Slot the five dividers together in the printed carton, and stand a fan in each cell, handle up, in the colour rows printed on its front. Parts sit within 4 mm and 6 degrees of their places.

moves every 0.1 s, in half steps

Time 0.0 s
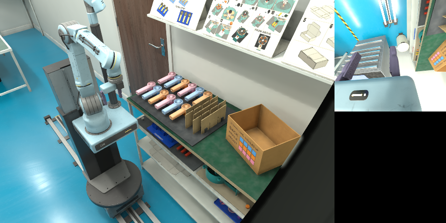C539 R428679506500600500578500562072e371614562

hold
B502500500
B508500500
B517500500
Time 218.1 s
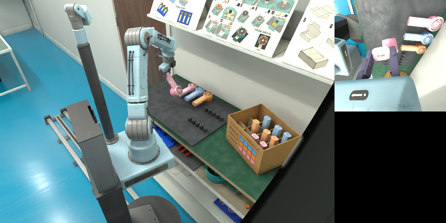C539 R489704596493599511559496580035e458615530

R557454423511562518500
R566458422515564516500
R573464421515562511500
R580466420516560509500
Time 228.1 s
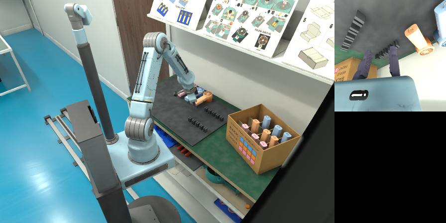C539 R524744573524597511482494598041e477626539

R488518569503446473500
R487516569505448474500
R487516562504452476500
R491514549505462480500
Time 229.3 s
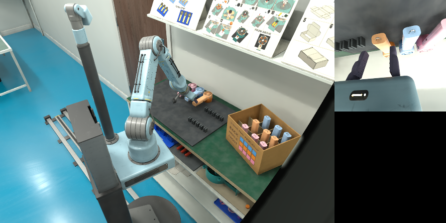C539 R521750591540586532437500578052e470635550

R509530504522500470500
R509530504523500469500
R508526501520500474500e477554540
R511524500516500479500e490548531
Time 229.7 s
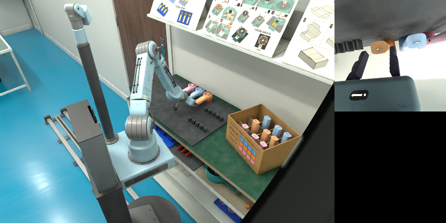C539 R523757592557568546437500578052e463646559

R516520503510500487500e501538522
R517518506504502495500
R512510503
hold
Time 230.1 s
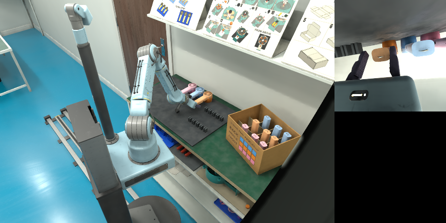C539 R526760593560564548438500578052e464652563

hold
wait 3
R501500498
hold
hold
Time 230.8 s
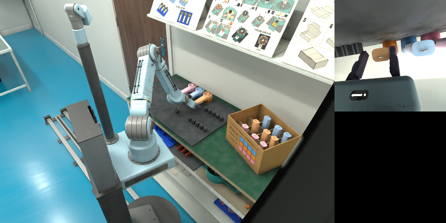C539 R526760593560564548438500578052e464652562

hold
R500500500500500500460
R500500500500500500460
R500500500500500500460
R500500500500500500460
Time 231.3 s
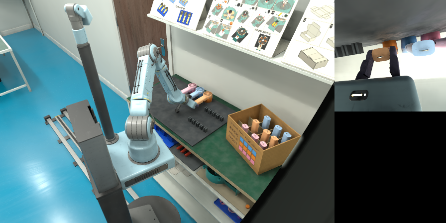C539 R526760593560564548438500578036e464652562

hold
hold
hold
hold
R500466500494500508500
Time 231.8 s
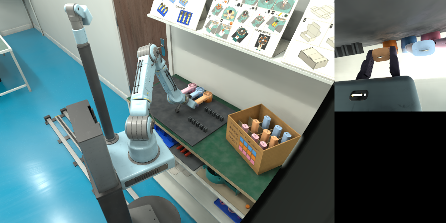C539 R526759593559565547438500578035e464652562

R500428500488500517500
R503402497484500521500
R503394497483502523500
R500402480483514528500
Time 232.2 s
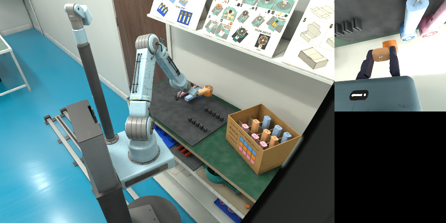C539 R527738592548579537440499580035e466632548

R495416458484528535500
R492436446487538538500
R492456435489546539500
R491468432489550539500
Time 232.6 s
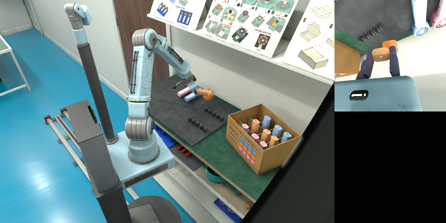C539 R524725579531594517468494595035e465619534

R492472435492550538500
R492468435493552539500
R492466439494554537500
R493464447497554536500
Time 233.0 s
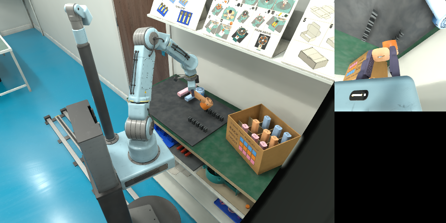C539 R522718565507600504510495599035e468615527

R493464453500554535500
R497462457503556532500
R502462466506556531500
R509462475507558527500
